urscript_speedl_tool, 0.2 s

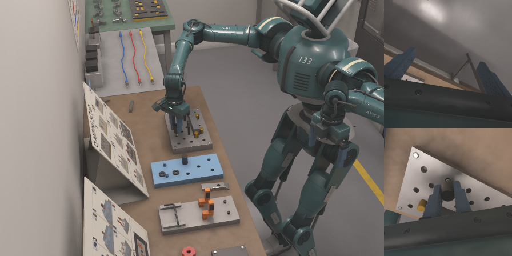R -96 1041 1462, 0 100 0, -77 0 63, 21. L 378 882 1089, 0 100 0, 48 0 -87, 110. Base. Camera 1108, -2 58 81, 100 3 0

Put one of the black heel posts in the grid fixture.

speedl(in_tool([0.001, -0.010, 0.044, 0.00, 0.00, 0.00]), a=5) # right
rq_move(231) # right
speedl(in_tool([0.000, 0.000, 0.000, 0.00, 0.00, 0.00]), a=5) # left
rq_move(0) # left
set_base([0.000, 0.000, 0.00])
